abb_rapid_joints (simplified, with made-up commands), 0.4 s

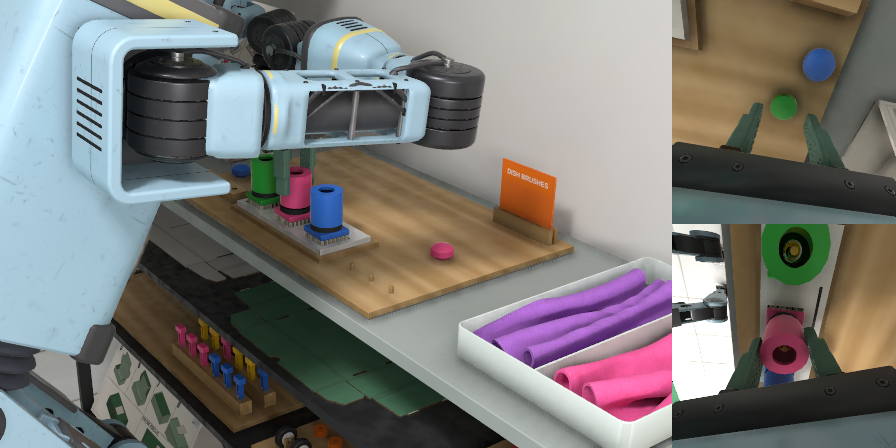R joints 113 15 -87 114 -95 93 -10, 379 2 89, 0 1 -100, 95 32 1, 47. L joints 125 48 -105 109 90 -78 60, 488 235 56, 1 0 -100, 1 100 0, 49. Torso joints 381. Base. Camera -385 -1217 612, 52 76 -38, 82 -57 0
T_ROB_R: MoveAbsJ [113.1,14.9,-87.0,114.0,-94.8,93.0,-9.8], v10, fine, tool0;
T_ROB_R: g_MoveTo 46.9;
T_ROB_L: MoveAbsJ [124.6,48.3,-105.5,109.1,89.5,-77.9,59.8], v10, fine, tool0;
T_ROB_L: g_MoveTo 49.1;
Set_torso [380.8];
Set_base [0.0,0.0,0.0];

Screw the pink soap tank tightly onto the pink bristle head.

T_ROB_R: MoveAbsJ [111.3,14.9,-85.8,114.0,-95.9,94.1,41.7], v20, fine, tool0;
T_ROB_R: g_MoveTo 36.2;
T_ROB_L: MoveAbsJ [124.4,48.2,-105.6,109.0,89.4,-77.7,59.7], v10, fine, tool0;
Set_torso [382.1];
Set_base [0.0,-0.1,0.0];
